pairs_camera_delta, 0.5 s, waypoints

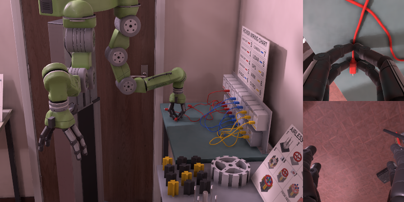R -296 163 1280, -1 93 37, 92 15 -35, 126, tips 18 -74 147, 18 74 147, -18 74 147, -18 -74 147. L 149 90 2243, -1 93 36, 96 11 -26, 0, tips 19 6 148, 18 -7 148, -18 -15 147, -18 14 147. Base. Camera 918, 1 -93 -37

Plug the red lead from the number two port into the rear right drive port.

R: position x=+0 y=+0 z=+0 rotation rx=+0.0 ry=+0.0 rz=+0.1 thumb thumb_x=+0 thumb_y=+0 thumb_z=+0 index index_x=+0 index_y=+0 index_z=+0 middle middle_x=+0 middle_y=+0 middle_z=+0 ring ring_x=+0 ring_y=+0 ring_z=+0 | L: position x=+4 y=-20 z=-8 rotation rx=-0.3 ry=-3.4 rz=-1.3 thumb thumb_x=+0 thumb_y=-33 thumb_z=-22 index index_x=+0 index_y=+44 index_z=-34 middle middle_x=+0 middle_y=+45 middle_z=-30 ring ring_x=+0 ring_y=-43 ring_z=-29 | base forward=+0 left=+0 turn_left=+0.0
